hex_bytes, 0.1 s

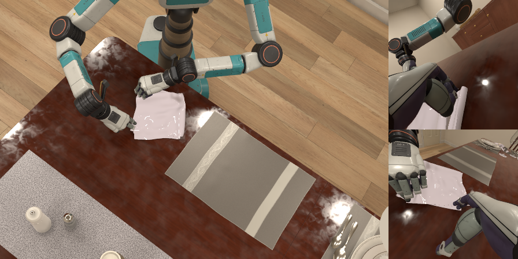R -93 1529 714, -3 92 38, 88 20 -42, 93, tips 15 -10 122, 24 103 119, 7 104 123, -9 31 78, -19 32 71. L -22 1548 837, -34 94 -9, 91 35 23, 0, tips 21 -45 80, 17 -51 120, 6 -36 87, -9 -32 78, -20 -32 71. Camera 1557, 11 91 40, 99 -12 0

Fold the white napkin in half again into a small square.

8008008008008008000118008008008008008008008008008008008008008008008358147F9800800800FFF800800800800800800800800800800800800800800800
